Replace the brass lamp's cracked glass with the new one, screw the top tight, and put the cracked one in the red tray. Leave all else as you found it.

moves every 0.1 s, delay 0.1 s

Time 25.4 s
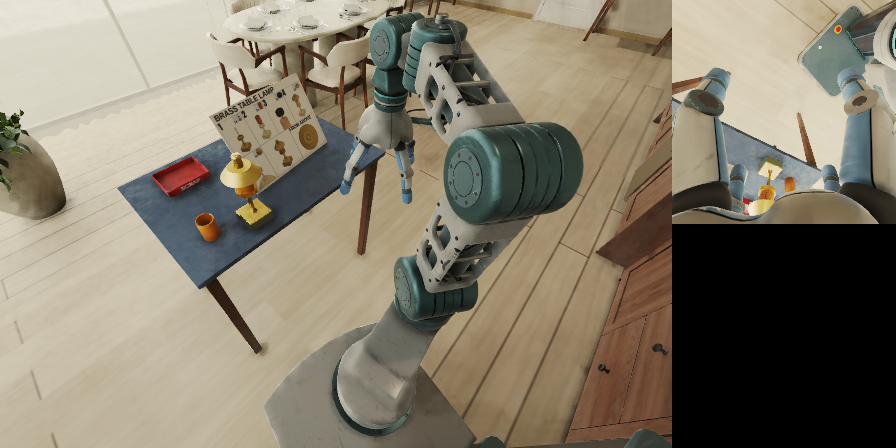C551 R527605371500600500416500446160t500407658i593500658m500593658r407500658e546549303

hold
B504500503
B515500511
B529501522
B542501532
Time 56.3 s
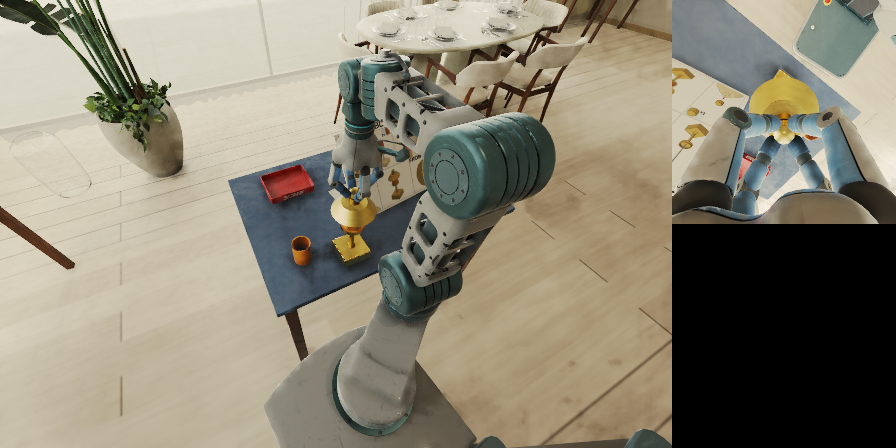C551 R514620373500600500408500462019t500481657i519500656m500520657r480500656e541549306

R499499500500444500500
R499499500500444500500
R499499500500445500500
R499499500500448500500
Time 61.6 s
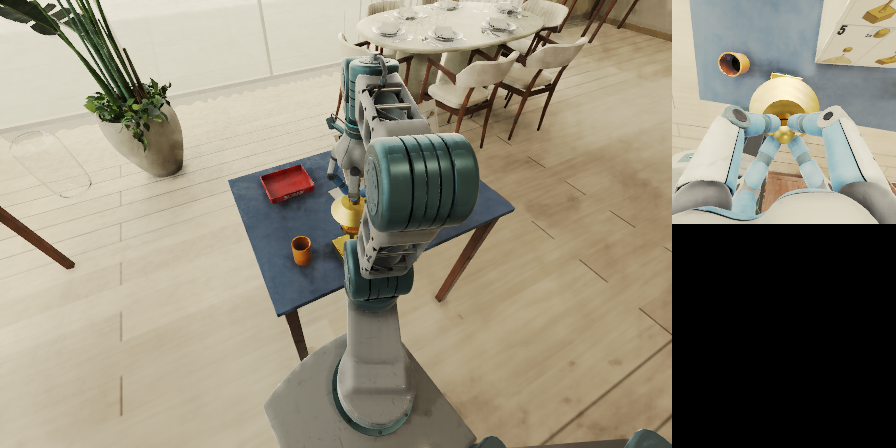C551 R514620373500600500599500485020t500481656i520500656m500520657r481500656e522550301

R500499500501476500500
R500499500501461500500
R500499500500451500500i487500494m500485492r514500493
R500499501499446500500t500508496i485500492m500483491r516500492
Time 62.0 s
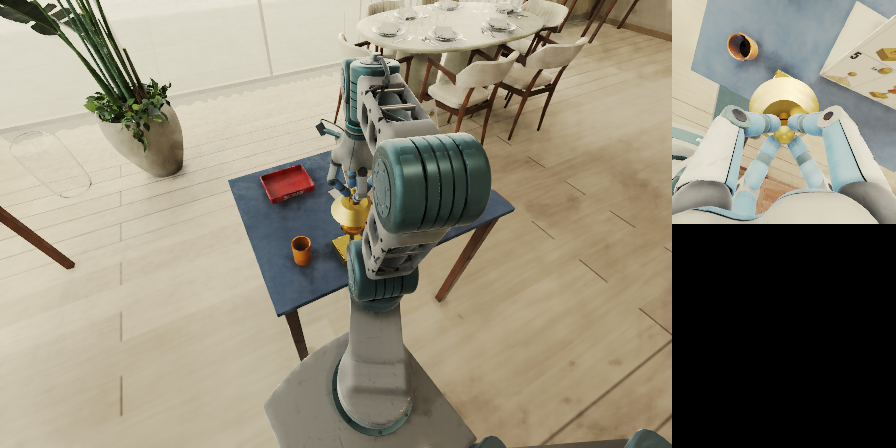C551 R514620373500600500596500526020t500481655i520500656m500520657r481500656e525550301

R500499501500444500500t500509495i483500491m500481489r518500490
R500498500500444500500t500510495i482500490m500480489r520500489
R500498500500445500500e516499504
R499498501500445500500
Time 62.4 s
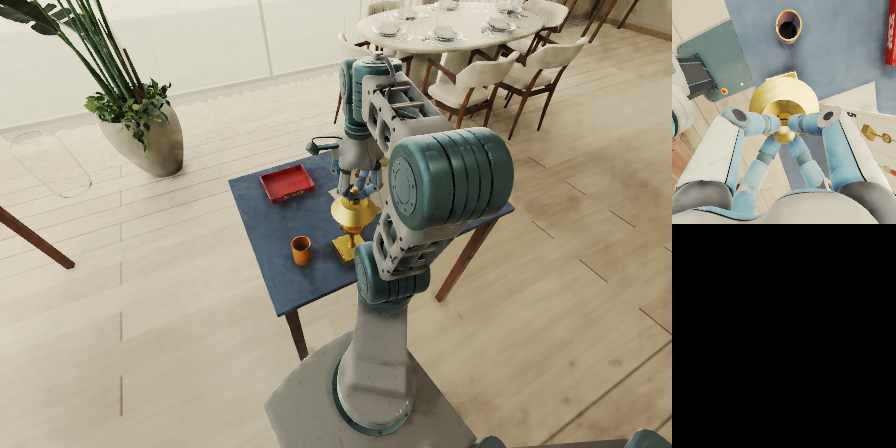C551 R514620373501600500547500588019t500481655i519500656m500519657r481500656e530550302

R499498500500444501500
R499498500500444501500
R500498501500444500500
R499498500500445500500
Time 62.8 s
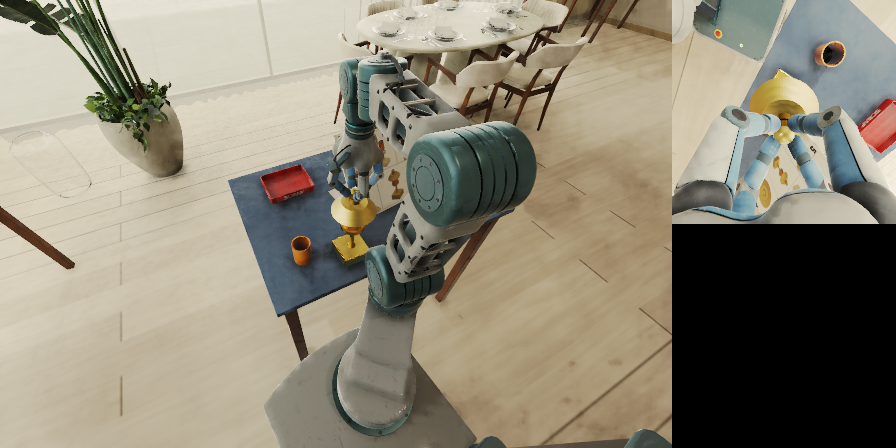C551 R514620373500600500467500595019t500481655i519500656m500519657r481500656e536550304

R499498500500445500500
R499498500500444500500
R499498500500444500500
R499498500500445500500
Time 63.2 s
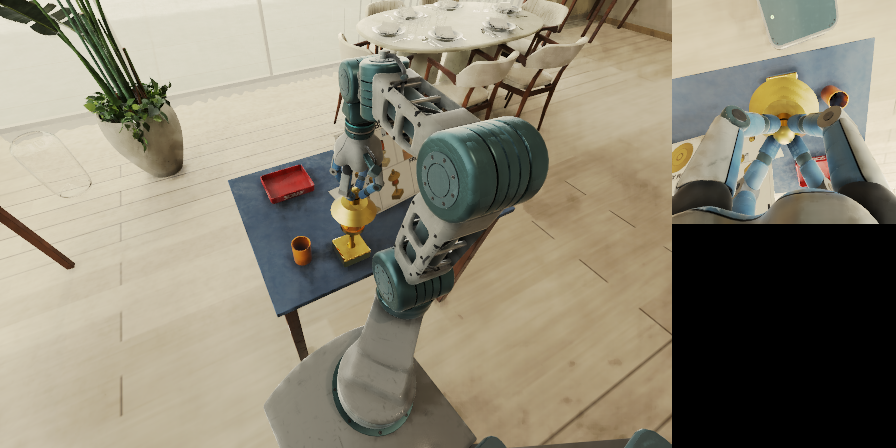C551 R514620373500600500409500541019t500481655i519500656m500519657r481500656e539549305

R499498500500445500500
R499498500500444500500
R499498500500444500500
R499498500500444500500
